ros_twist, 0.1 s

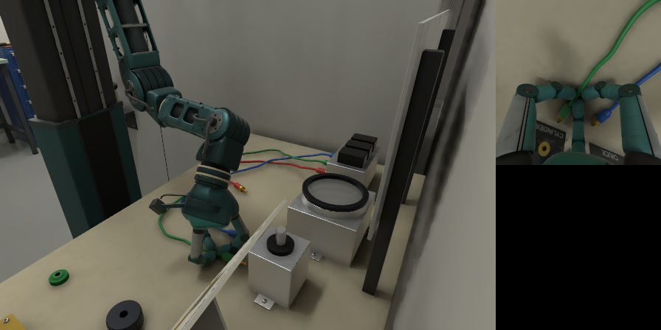R 437 -216 -3, 2 -1 -100, 5 100 -1, 12, tips 0 -14 136, 12 7 136, -13 7 136. Base. Camera 669 -585 429, -35 80 -48, 92 40 -1

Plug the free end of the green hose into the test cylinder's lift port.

twist: {linear: {x: 0.000, y: 0.000, z: 0.000}, angular: {x: 0.00, y: 0.00, z: 0.00}}
gripper: {position: 0.000}
thumb: {thumb_x: 0.000, thumb_y: 0.013, thumb_z: 0.009}
index: {index_x: -0.001, index_y: -0.006, index_z: 0.009}
middle: {middle_x: 0.012, middle_y: -0.007, middle_z: 0.010}
cmd_vel: {linear: {x: 0.000, y: 0.000}, angular: {z: 0.00}}
